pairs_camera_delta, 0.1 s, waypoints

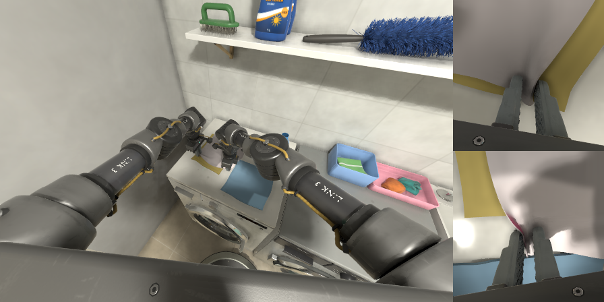R 12 91 829, -2 60 80, 33 -75 58, 12. L -165 13 891, 1 62 79, -44 71 -55, 15. Base. Head 5 50. Camera 1006, 0 -64 -76

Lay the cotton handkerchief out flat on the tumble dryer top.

R: position x=+1 y=-1 z=+3 rotation rx=+0.1 ry=+0.0 rz=+0.0 grip=-3 | L: position x=-1 y=+1 z=+0 rotation rx=-0.1 ry=+0.5 rz=+0.0 grip=+10 | base forward=+0 left=+0 turn_left=+0.0 | head pan=-0.3 tilt=+0.1
